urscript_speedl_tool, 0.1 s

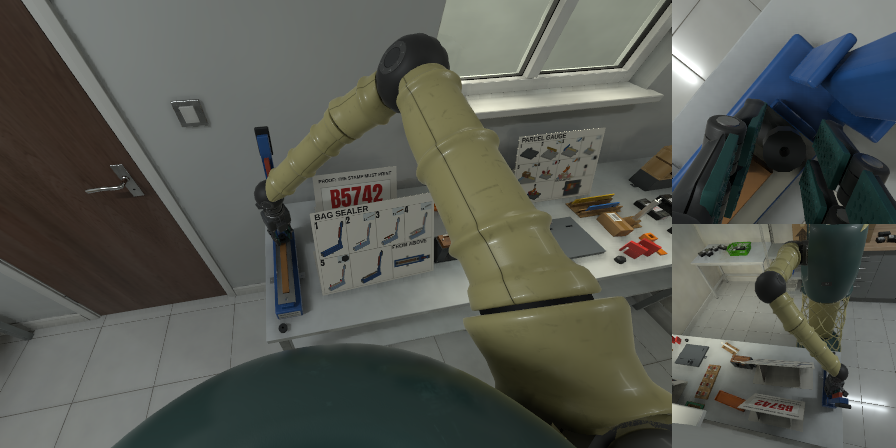R -198 743 590, -2 99 13, 82 -6 57, 36. Base. Head -8 49. Camera 849, 0 76 65, 100 0 0

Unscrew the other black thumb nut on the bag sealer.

speedl(in_tool([0.000, 0.000, 0.000, -0.03, 0.00, 1.83]), a=5)
rq_move(173)
set_base([0.000, 0.000, 0.00])
set_head([0.00, 0.00])
